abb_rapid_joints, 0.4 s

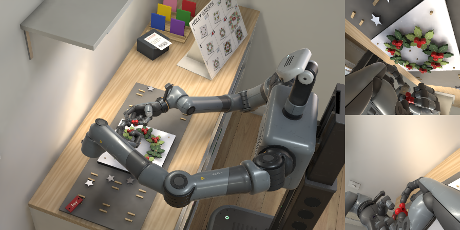R joints 19 27 -30 116 41 -33 98, 593 34 156, 8 100 0, 96 -7 -26, 9, tips 17 28 108, 25 62 109, 6 44 64, -13 42 57. L joints 74 48 -64 63 151 -95 138, 585 51 157, -13 -99 3, 69 -7 72, 19, tips 18 -22 108, 26 -70 109, 6 -44 75, -13 -41 67. Torso joints 555. Base. Camera 241 1154 1486, 12 -67 -73, -96 -26 7
T_ROB_R: MoveAbsJ [19.1,27.1,-30.3,115.5,40.9,-32.7,97.9], vmax, fine, tool0;
T_ROB_R: g_MoveTo 8.9;
T_ROB_R: Set_thumb [16.6,27.8,107.7];
T_ROB_R: Set_index [25.3,62.2,108.6];
T_ROB_R: Set_middle [5.6,44.1,64.2];
T_ROB_R: Set_ring [-13.5,41.9,57.1];
T_ROB_L: MoveAbsJ [74.3,47.9,-64.4,63.2,151.0,-95.4,137.8], vmax, fine, tool0;
T_ROB_L: g_MoveTo 18.7;
T_ROB_L: Set_thumb [17.6,-21.9,108.0];
T_ROB_L: Set_index [26.1,-70.3,108.9];
T_ROB_L: Set_middle [5.6,-43.8,75.0];
T_ROB_L: Set_ring [-13.1,-40.5,66.6];
Set_torso [554.8];
Set_base [0.0,0.0,0.0];

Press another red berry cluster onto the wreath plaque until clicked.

T_ROB_R: MoveAbsJ [19.2,27.2,-30.1,115.7,41.0,-32.9,98.1], vmax, fine, tool0;
T_ROB_R: g_MoveTo 0.0;
T_ROB_R: Set_thumb [18.3,33.1,105.3];
T_ROB_R: Set_index [24.4,57.2,106.6];
T_ROB_R: Set_middle [5.6,45.1,63.2];
T_ROB_R: Set_ring [-13.4,42.4,56.6];
T_ROB_L: MoveAbsJ [73.7,47.2,-62.8,64.2,150.1,-94.1,138.9], vmax, fine, tool0;
T_ROB_L: g_MoveTo 19.1;
T_ROB_L: Set_index [26.0,-70.6,109.2];
T_ROB_L: Set_middle [5.6,-43.8,75.1];
T_ROB_L: Set_ring [-13.1,-40.6,66.6];
Set_torso [552.8];
Set_base [0.1,0.0,0.0];
